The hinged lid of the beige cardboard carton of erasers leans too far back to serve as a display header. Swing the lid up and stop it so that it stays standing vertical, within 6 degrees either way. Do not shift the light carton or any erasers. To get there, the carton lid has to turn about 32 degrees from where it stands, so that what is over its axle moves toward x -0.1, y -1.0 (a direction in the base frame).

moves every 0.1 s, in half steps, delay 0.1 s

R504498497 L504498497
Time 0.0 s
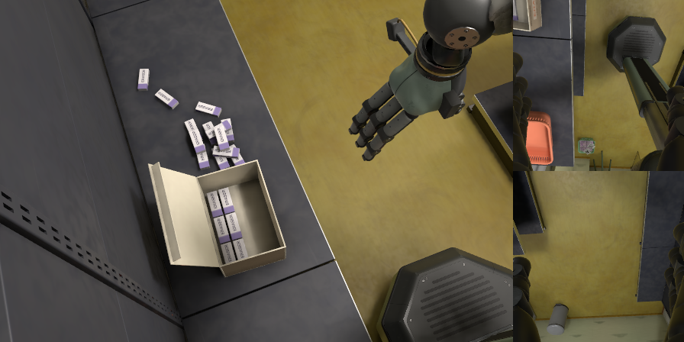C566 R612659390500600500407500464127t500425645i523574647m500574647r477574647e689590372 L547660336500600499594500535126t500576645i523426647m500426647r477426647e564595263

L489502496500500502500t500496500i500504500m500504500r500504500
L466508493499500504500t500493500i500508500m500508500r500508500
L440516492499502504500t500490500i500510500m500510500r500510500
L417524490497502507500t500489500i500510500m500510500r500510500
R502500500 L405530488497502509500t500490500i500510500m500510500r500510500e485500519
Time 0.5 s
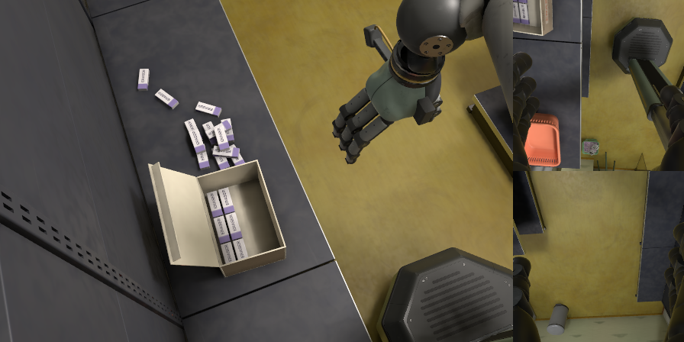C566 R613659390500600500407500464127t500425645i523574647m500574647r477574647e689590371 L537663335498600499594502534115t500568645i523435647m500435647r477435647e562595264

L400530486497502509500t500492500i500511500m500511500r500511500e485500521
L402530484498502511500t500494500i500511500m500511500r500511500
L404532486498502511500t500494500i500504500m500504500r500504500
L404534486498500511500t500494500i500504500m500504500r500504500
L402534486498500511500t500496500i500500499m500500499r500500499
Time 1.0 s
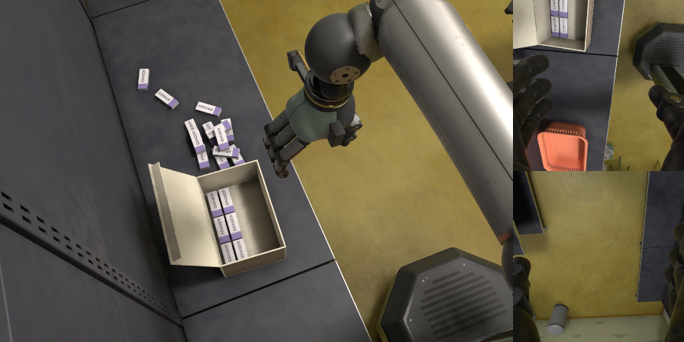C566 R612659390500600500407500464127t500425645i523574647m500574647r477574647e689590372 L509672332491600496594510533092t500557646i523448647m500448647r477448647e556596269

L402536486498502511500t500495501i500506500m500506500r500506500e477504534
L404538486498502511500t500501499i500501500m500501500r500501500e494490550
L407540487498502511500t500499499i500501500m500501500r500501500e497488557
L409542489498502511500t500497499i500501500m500501500r500501500e485500557
L411546489498502512500t500484500i500508500m500508500r500508500e474512553
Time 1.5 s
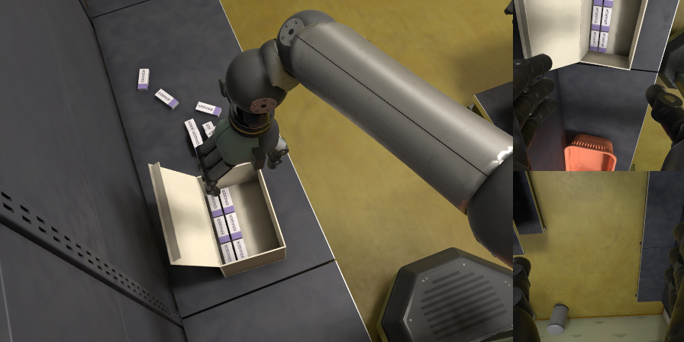C566 R612659390500600500407500464127t500425645i523574647m500574647r477574647e690590372 L482683328484598494593517531086t500554645i523451647m500451647r477451647e552596281

L411552487498502511500t500498500i500499500m500499500r500499500e466522548
L415558488500502510500i500498500m500498500r500498500e459530543
L421562489500502510500e453538536
L440554492499502508500e460536525
L463540494499502506500
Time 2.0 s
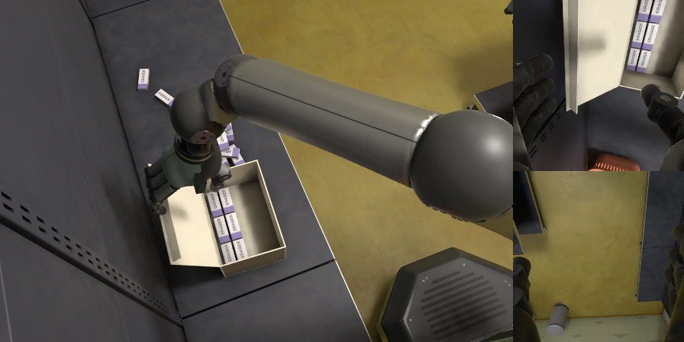C566 R612659390500600500407500464127t500425645i523574647m500574647r477574647e690590371 L457700325476597492592526529082t500551645i523451647m500451647r477451647e540604295

L485524496
L498506498501500504500
hold
hold
hold
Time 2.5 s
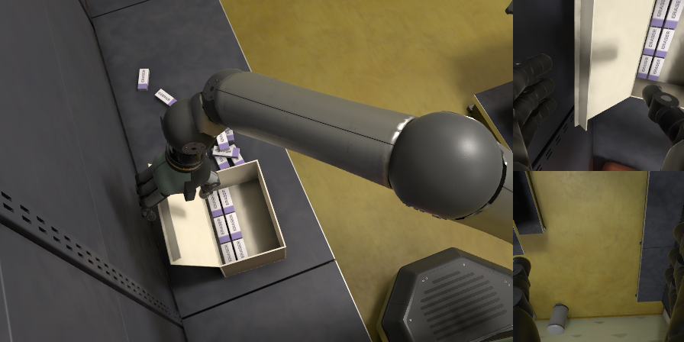C566 R613659390500600500407500464127t500425645i523574647m500574647r477574647e690590372 L454703325474596492592528529083t500551645i523451647m500451647r477451647e538606295

hold
hold
L506496499
hold
L506496497
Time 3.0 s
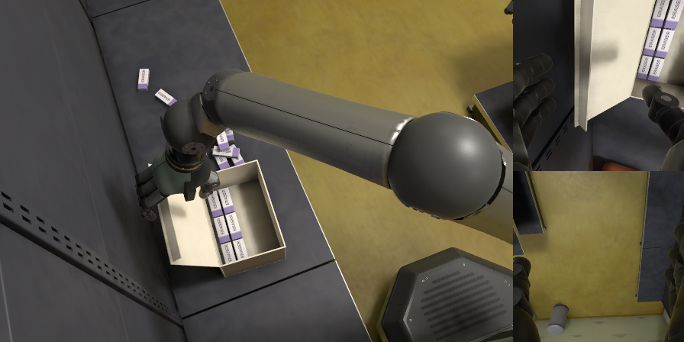C566 R612659390500600500407500464127t500425645i523574647m500574647r477574647e690590372 L454703325474596492592528529083t500551645i523451647m500451647r477451647e538606295

hold
hold
L498518498
L494536499
L492540499
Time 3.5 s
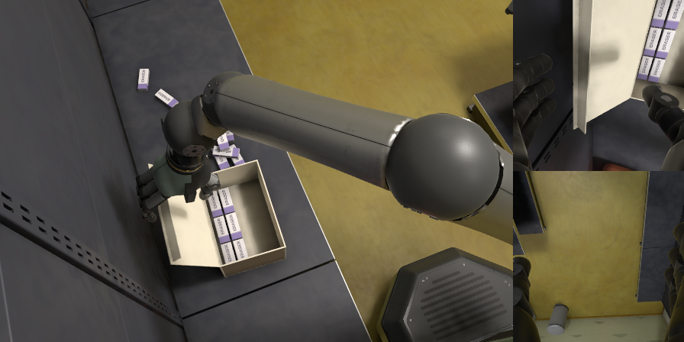C566 R613659390500600500407500464127t500425645i523574647m500574647r477574647e690590372 L454706325474596492592528529083t500551645i523451647m500451647r477451647e538607295

L494536499500502500500
L500534498
L504530497
L508530499
L512528502
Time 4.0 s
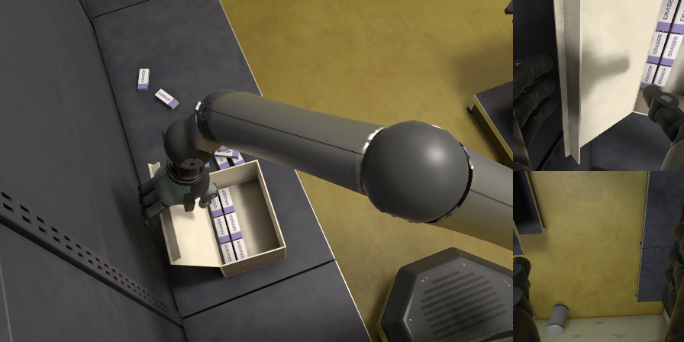C566 R612659390500600500407500464127t500425645i523574647m500574647r477574647e690590372 L452716325474596492592527528083t500551645i523451647m500451647r477451647e533612296

L523512506
L536494508
L549478512
L559474514
L559480514
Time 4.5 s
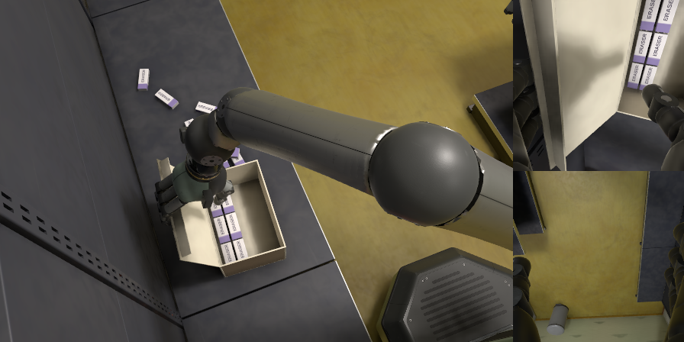C566 R612659390500600500407500464127t500425645i523574647m500574647r477574647e690590372 L461717328473596492592528528083t500551645i523451647m500451647r477451647e535610295

L553488513
L538494510
L526496508
hold
L506498499
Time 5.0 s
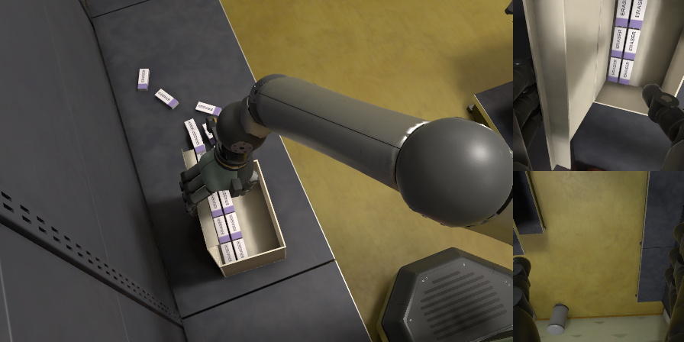C566 R612659390500600500407500464127t500425645i523574647m500574647r477574647e689590372 L471715331474596492592528528083t500551645i523451647m500451647r477451647e540605293

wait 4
L504496497
hold
hold
hold
L500492498t500503500i500497500m500497500r500497500
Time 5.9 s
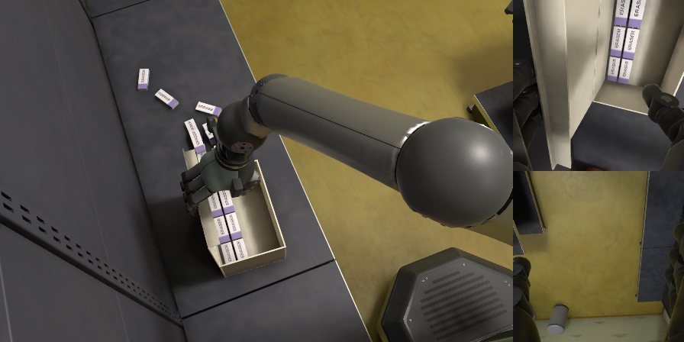C566 R612659390500600500407500464127t500425645i523574647m500574647r477574647e690590372 L471715331474596492592527528083t500551645i523451647m500451647r477451647e540605293

L495484497t500507500i500493500m500493500r500493500
L495464495t500510500i500490500m500490500r500490500e502498489
L497444496t500512500i500489500m500489500r500489500e505498479
L506424499t500512500i500488500m500489500r500489500e515488481
L516412501t500513500i500488500m500488500r500489500e517486479
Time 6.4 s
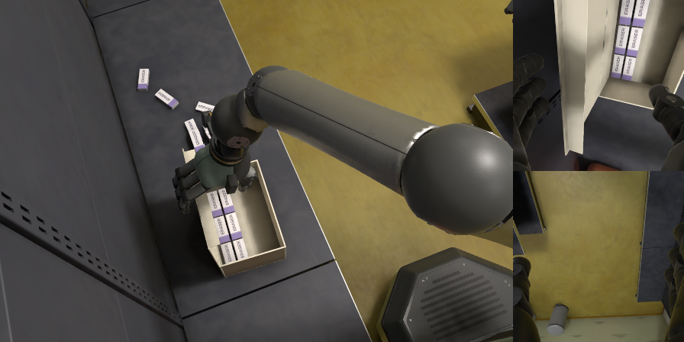C566 R612659390500600500407500464127t500425645i523574647m500574647r477574647e690590372 L470708330474596492592528528100t500559645i523442647m500442647r477441647e541604290

L527412506t500513499i500491500r500491500e514490475
L536422510t500508500i500492500m500492500r500492500e517488483
L538440510t500505500r500495500e517488491
L534460509t500502500m500497500e509492494
L521482505
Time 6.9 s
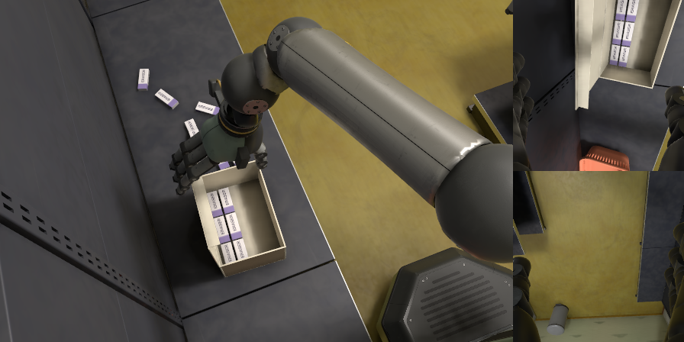C566 R613659390500600500407500464127t500425645i523574647m500574647r477574647e690590372 L476687332473596492592528528126t500575645i523426647m500427647r477427647e547600283

L508494501
hold
hold
hold
hold
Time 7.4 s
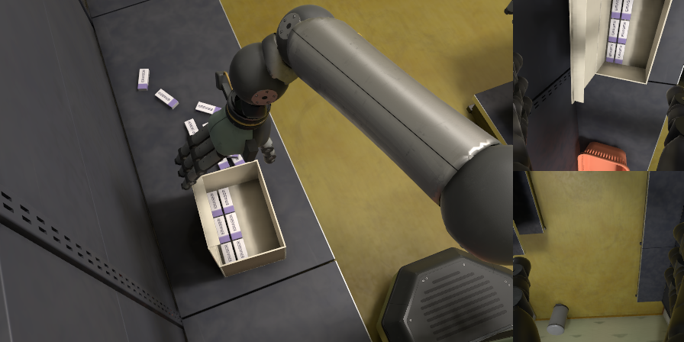C566 R612659390500600500407500464127t500425645i523574647m500574647r477574647e689590372 L478685333474596492592528528126t500576645i523426647m500426647r477426647e547599283

hold
hold
hold
hold
hold
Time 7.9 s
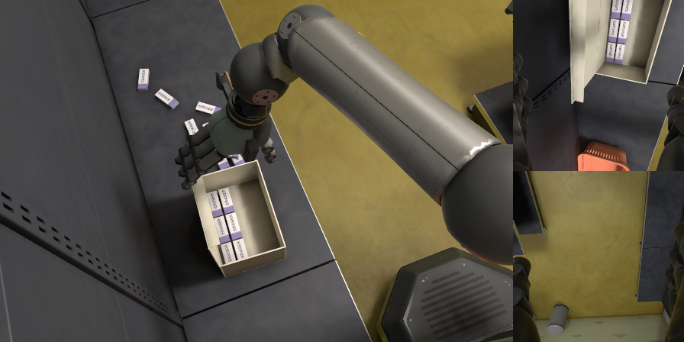C566 R612659390500600500407500464127t500425645i523574647m500574647r477574647e690590372 L479685333474596492592528528126t500576645i523426647m500426647r477426647e547599283

hold
hold
hold
hold
hold
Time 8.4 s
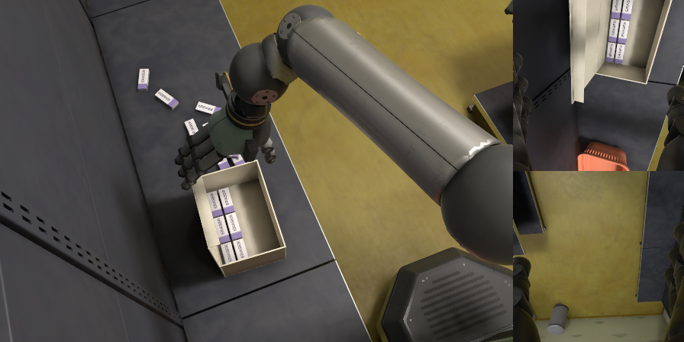C566 R612659390500600500407500464127t500425645i523574647m500574647r477574647e690590372 L479685333474596492592528528126t500576645i523426647m500426647r477426647e547599283

done
